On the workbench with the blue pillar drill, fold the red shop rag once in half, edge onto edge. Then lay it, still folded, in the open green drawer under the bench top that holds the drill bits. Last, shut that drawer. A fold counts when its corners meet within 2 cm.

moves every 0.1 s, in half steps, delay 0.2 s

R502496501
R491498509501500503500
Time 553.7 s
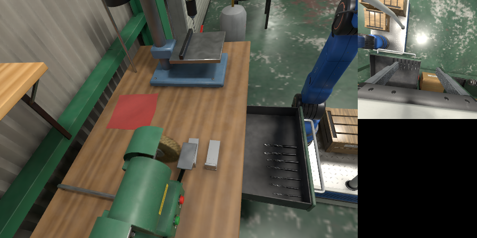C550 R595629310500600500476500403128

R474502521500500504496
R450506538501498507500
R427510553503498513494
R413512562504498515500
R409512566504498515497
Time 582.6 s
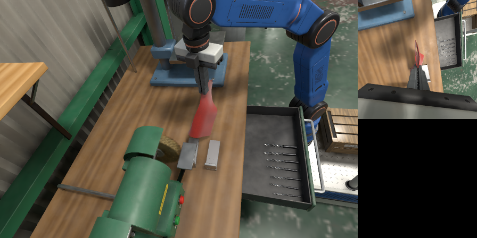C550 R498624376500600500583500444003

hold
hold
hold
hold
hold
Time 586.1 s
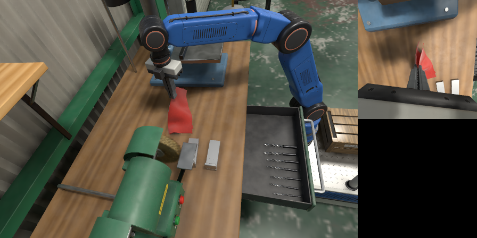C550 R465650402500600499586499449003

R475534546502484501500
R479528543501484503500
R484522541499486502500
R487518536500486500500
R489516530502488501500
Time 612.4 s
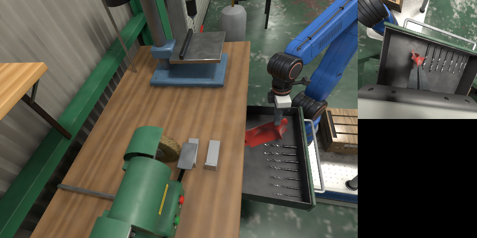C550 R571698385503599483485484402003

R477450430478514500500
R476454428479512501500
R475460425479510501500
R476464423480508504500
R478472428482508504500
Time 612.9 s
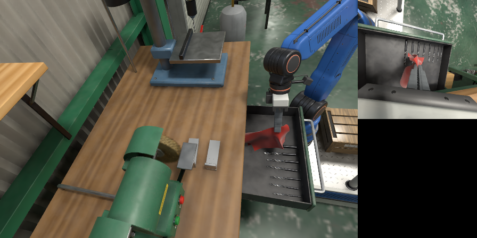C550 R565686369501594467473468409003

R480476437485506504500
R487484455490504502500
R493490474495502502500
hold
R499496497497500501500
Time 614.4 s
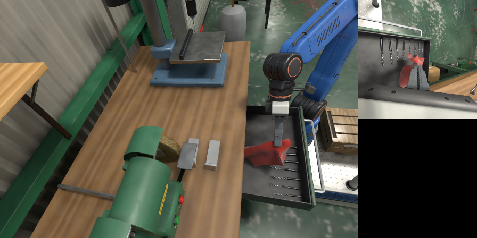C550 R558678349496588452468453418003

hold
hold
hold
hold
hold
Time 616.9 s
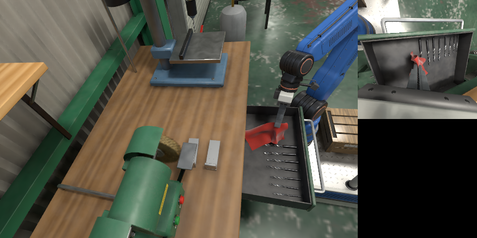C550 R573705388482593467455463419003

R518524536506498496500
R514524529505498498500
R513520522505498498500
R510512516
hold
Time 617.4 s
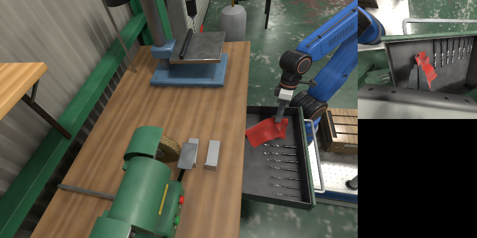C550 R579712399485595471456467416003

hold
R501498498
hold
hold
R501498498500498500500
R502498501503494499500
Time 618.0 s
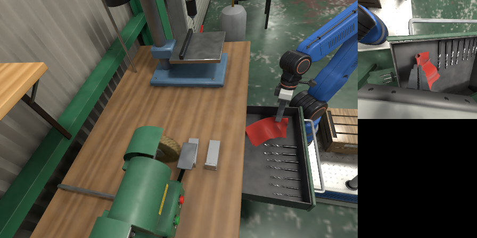C550 R580714401485595472457469416003

R504498502503490499500
R506498501503486499500
R506500501503480499500
R505500503504476497500
R507500504504476497500
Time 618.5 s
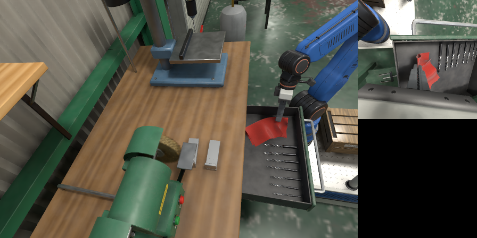C550 R580714402488595472463470412003

R507500504504478500500
R507500504504478500500
R507500504504480497500
R504498500503484499500
R503498499503490499500
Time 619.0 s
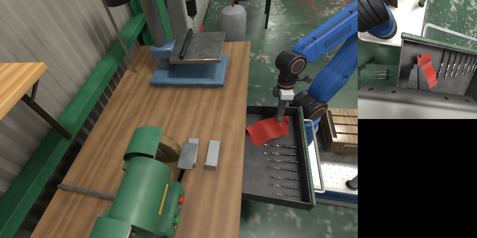C550 R582715403495596473482473405003

R503498499500494500500
R503498499500496500500
hold
hold
R501498498500498500500
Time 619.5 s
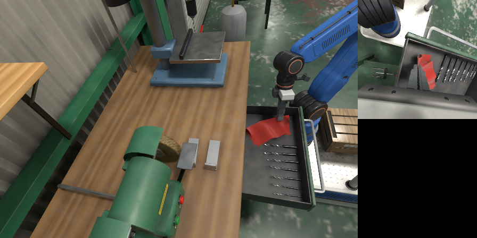C550 R583715403498597474491474404003

hold
hold
R503500499500500500510
R503504499500500500524
R501504498
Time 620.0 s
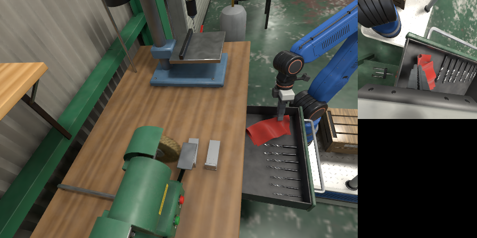C550 R583715403498597474492474404003

R501504498
hold
R500496500502500501500
R499478497508500502500
R498460495513502500500
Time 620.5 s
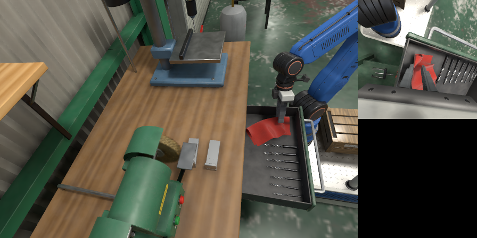C550 R583717403498597474492474404027

R490448488518506504500
R477446479521512512500
R466456470522516518497
R456472462522518522500
R447496454518520527500
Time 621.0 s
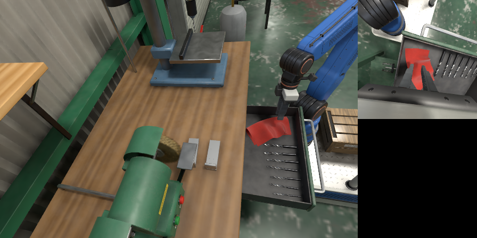C550 R579706401490599489486488402027

R444518447514520529483
R443530445513518531500
R444530446513518531493
R453526452512516526500
R463522462510512521500
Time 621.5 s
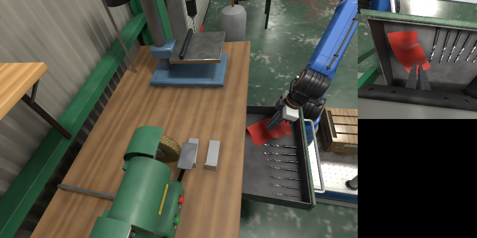C550 R564709388465593510470499404000

R476512477506508514500
R487506487503504508500
hold
R501498498499500502500
hold
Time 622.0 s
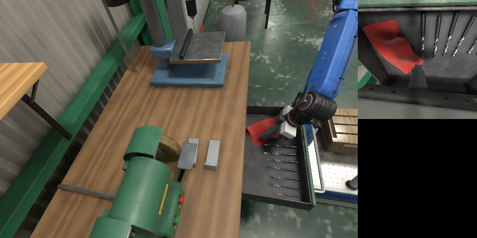C550 R557713381454587519462501407000

hold
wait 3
R501498503
hold
hold
hold
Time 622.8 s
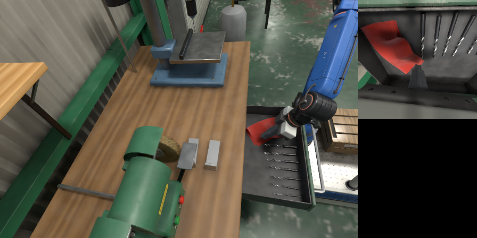C550 R557713381454587519462500407000

R496502500502494501500
R490510502501488503500
R486518506501482503500
R483522507501478503500
R484520505501480503500
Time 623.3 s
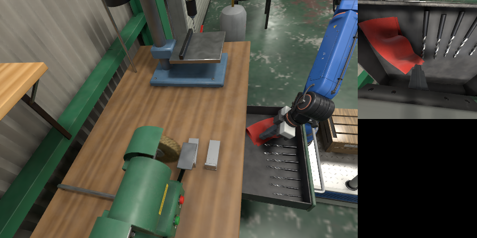C550 R555715381452586516468500405000

R487514503500484504500
R492508503501490503500
R496504503
R500500500500498500500
R501498498
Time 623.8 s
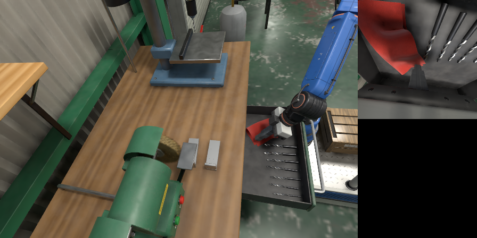C550 R551720383448585510482500402000

hold
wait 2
R500502500
R500506500
R503508499
R503508499
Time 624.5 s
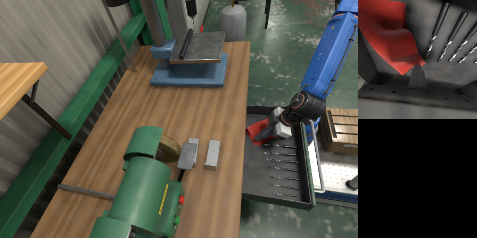C550 R551721383448585509482500402000

R501508498
R500508500499498502500
R500508500
R501496498500500500500
hold
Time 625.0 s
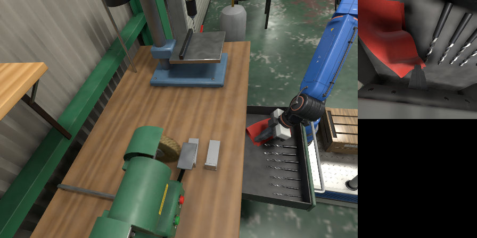C550 R551723383448585509483500401000

hold
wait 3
R500500500
R500502500
R495502506500504500500
R489500513500506500500
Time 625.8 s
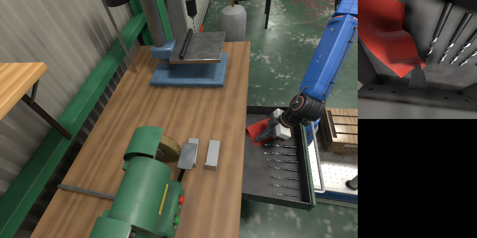C550 R551723383448585509483500401000

R485500517500508500500
R485502517502508501500
R485500517502508501500
R486500515500506500500
R490502511500504500500
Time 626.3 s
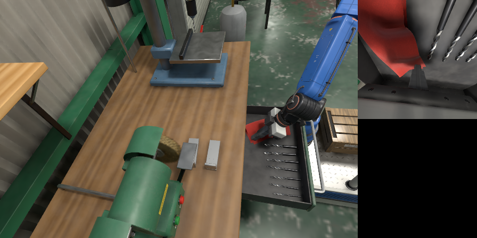C550 R548723386448585512477500403000

hold
hold
R496500509502504501500
R490500515502508501500
R487500518502510501500
R487500518501508503500
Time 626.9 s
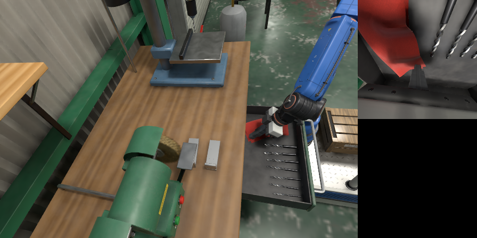C550 R546723389448585514474500403000

R488500519501508503500
R488500519502508501500
R489500517502508501500
R491500518501508503500
R490500520501508503500
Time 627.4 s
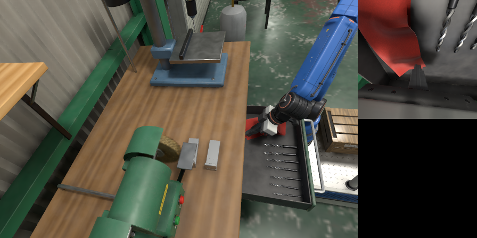C550 R543723393449584518467500406000

R490500520502508501500
R490500520502510501500
R493500519503508504500
R496500512
R500500504500502500500
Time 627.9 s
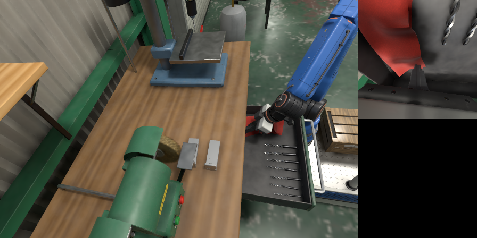C550 R540723398449583523459500409000

R499500502
hold
hold
R507482495501500498500
R519464489498500495500
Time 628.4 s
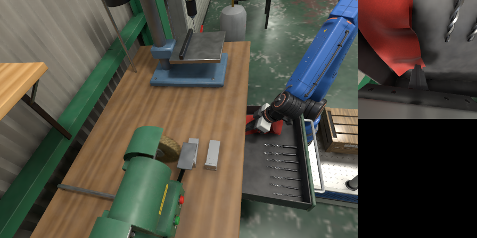C550 R539723400449583524458500409000

R538452483496500491500
R557452479492500485500
R583462477488502479500
R604476476487502473500
R613494485487502469500
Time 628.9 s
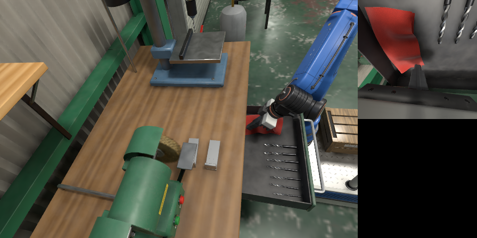C550 R545716397453586522458500409000

R612510495485502468500
R592528503486502471500
R568542507489500477500
R536540504494500486500
R513528502
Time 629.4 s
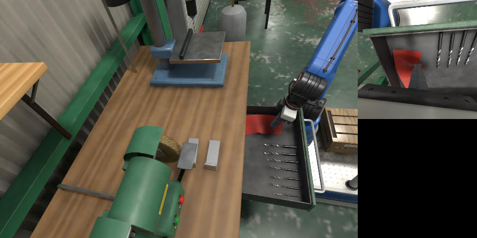C550 R574715394478597511456500410000

R504512497
R503502499
hold
hold
hold
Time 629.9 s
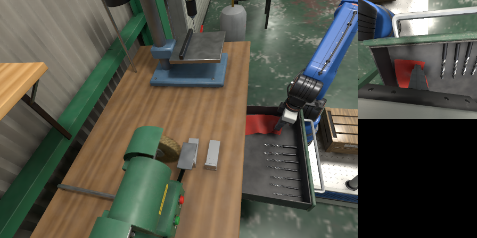C550 R578722395484598508456500410000

hold
hold
R500498496
hold
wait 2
R503498499
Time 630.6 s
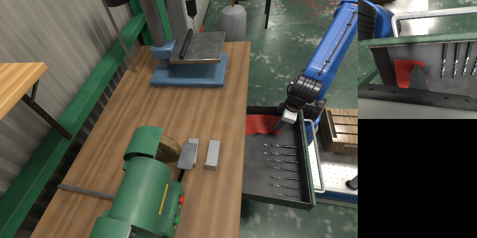C550 R578722395484598508456500410000

R503502499
R501506498
R502508496
R502508496
R501508498
R503506499
R501498498
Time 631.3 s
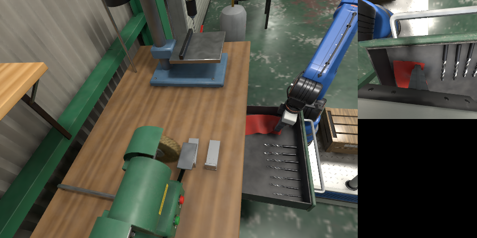C550 R578724395484598508456500410000

hold
hold
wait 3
R502500501
hold
R505500498500498500500
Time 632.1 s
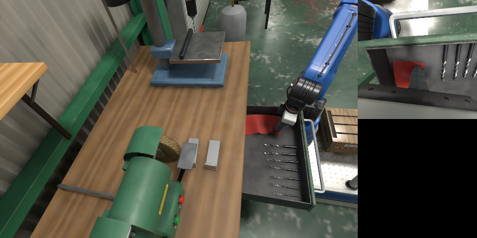C550 R578724395484598508456500410000

R512500495500496500500
R517500493500492500500
R521502490500490500500
R526502488500488500500
R529500487500488500500
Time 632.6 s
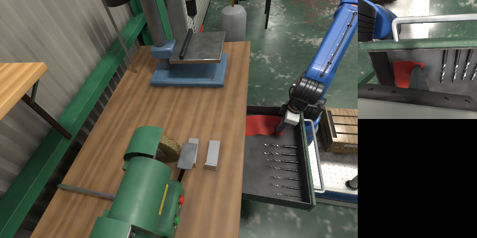C550 R581724394484598507460500408000

R529500486500488500500
R529500487501488498500
R523500489501488498500
R519500489500490500500
R515500492
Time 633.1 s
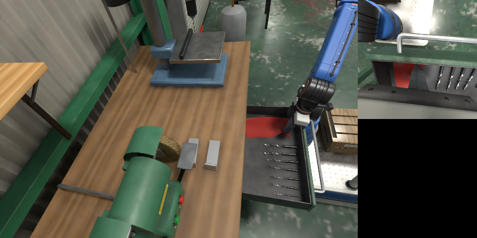C550 R587724391483598506470500405000

R509500496498496499500
R504502497
hold
hold
R502482496
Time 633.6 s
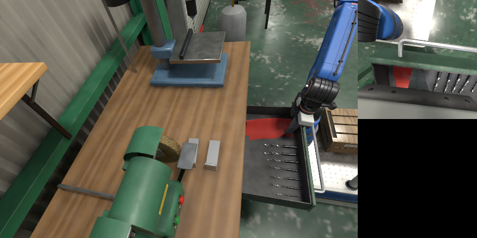C550 R590724390483598504474500403000

R499462497
R484448496501502503500
R463448493503502508500
R431462490501500516500
R405478489500498522500
R395492490500500527500
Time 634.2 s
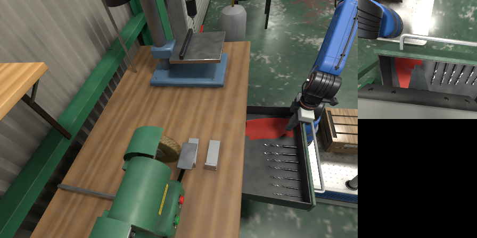C550 R586715389481598505474499404000

R394500492499500529500
R405510493498500526500
R418518495497500523500
R432524497496500521500
R445524499496502518500
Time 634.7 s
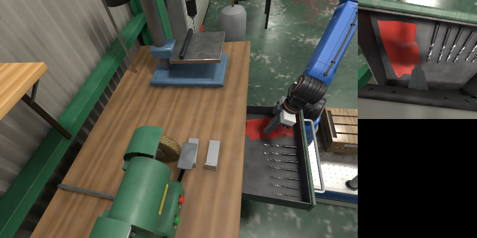C550 R560714386461592503475493403000

R461518498498500513500
R476510499500500509500
R489502499
hold
hold
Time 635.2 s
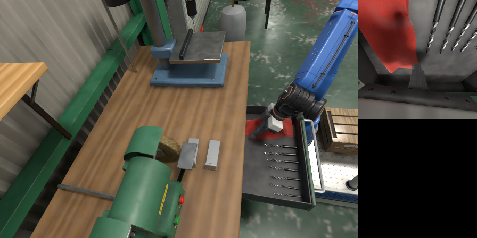C550 R546720386450586501476487404000

hold
R501500498
R501504498
R499506497497500501500
R499506497
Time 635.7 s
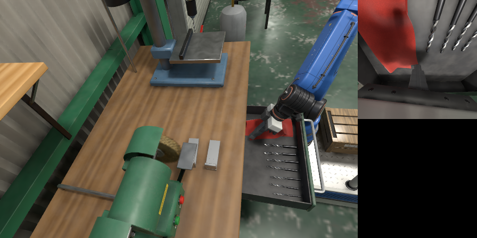C550 R546720386449586501476487404000

R499506497
R501508498
R502508501
R502506501
R501506498
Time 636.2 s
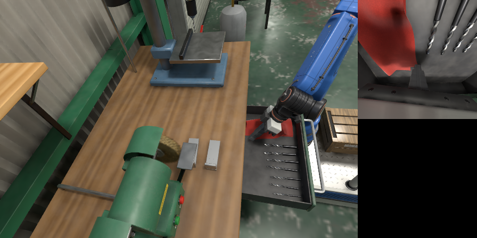C550 R545723385449586500476486404000

R501498498
hold
R500498500
hold
hold
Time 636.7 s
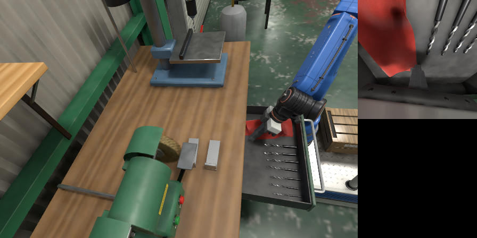C550 R545723386449586500476486404000

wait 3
R497498501
R491498504500504500500
R487498509500508500500
R485498513500508500500
R486498515500508500500
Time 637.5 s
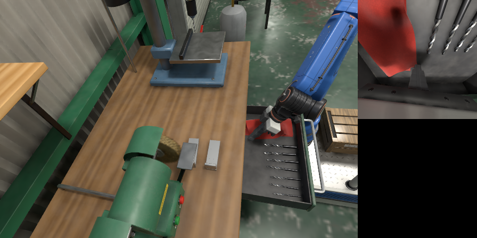C550 R544723386449586501475486404000

R487498518502510501500
R488498519502510501500
R492498516500508500500
R496498512500508500500
R498498508
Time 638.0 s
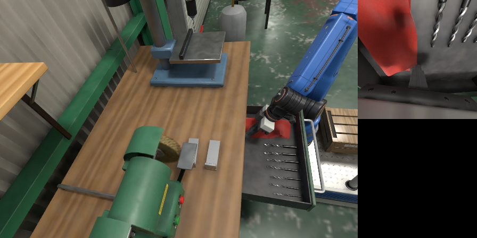C550 R540723391449586505467486407000

hold
hold
R500498500500502500500
hold
hold
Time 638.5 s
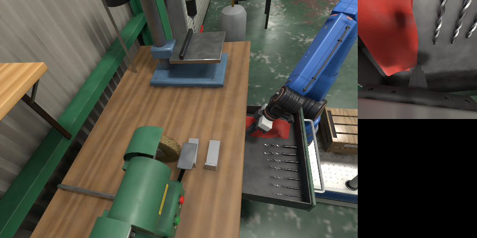C550 R540723392449586507463486408000

hold
R504500496501498503500
R507500490501494503500
R512500486500492500500
R516500481500490500500
R518500478500486500500
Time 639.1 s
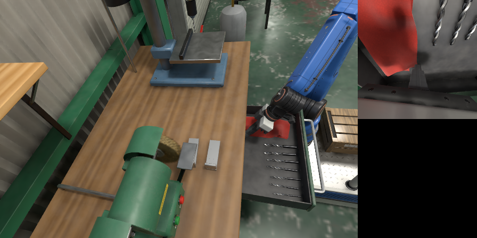C550 R540723392448585506465486407000

R518500478500486500500
R516500481500488500500
R512498484500490500510
R506490492500490500509
R501480498502486501516
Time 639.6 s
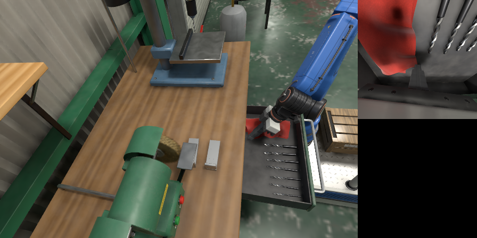C550 R544723387448585501476486404000

R498478504504478502500
R496486507507472504518
R496492512510470507500
R494494513510470507512
R494494513510470507500
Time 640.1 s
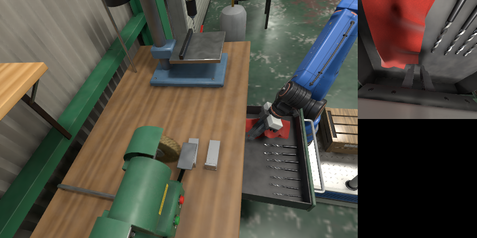C550 R544720387446584494494490401024

R495494511509470509505
R497496510507474508500
R496496507506480505500
R498496504505488503500
hold
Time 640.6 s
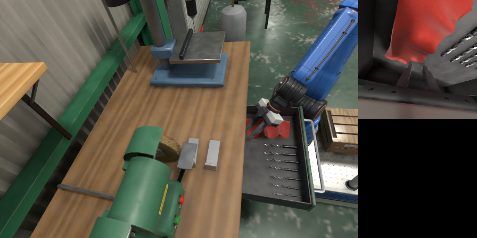C550 R542720390443581486521498402037

R502498501502498501500
R502498501502498501500
hold
hold
R510488498500504496503
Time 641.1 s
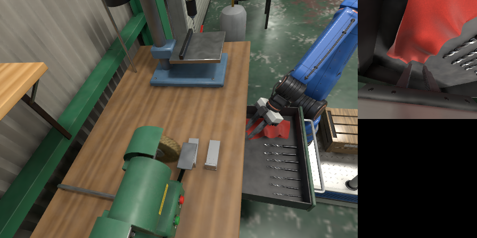C550 R542720391443581485526500403037

R519478498500510491506
R529470496503518486500
R536466495503524481508
R539468497499530479500
R539476502498532481500
R537486503497534483500
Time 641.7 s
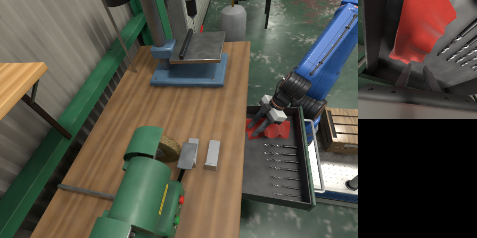C550 R548714391450586493514499401045

R534490504495536484500
R533494505495536484500
R534494504496534485503
R534494504496534485500
R534492504496534487504
